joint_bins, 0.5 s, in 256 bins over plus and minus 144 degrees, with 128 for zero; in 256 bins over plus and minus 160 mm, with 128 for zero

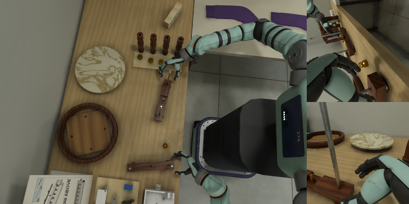R joints 13 50 -18 102 75 -42 51, 497 -246 834, 10 70 -71, 99 -14 0, 55, tips 13 6 105, 18 73 105, 3 73 105. L joints 45 66 -82 128 -8 -49 38, 424 157 832, 78 14 -61, -17 98 0, 54, tips 13 -6 105, 18 -73 105, 3 -73 105. Torso joints 253. Base. Camera 543 150 1841, 1 -25 -97, -99 -11 2

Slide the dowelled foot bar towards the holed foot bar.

129 125 127 128 124 128 130 173 128 128 128 128 128 128 128 128 128 128 128 128 128 128 128 128 173 128 128 128 128 128 128 128 128 128 128 128 128 128
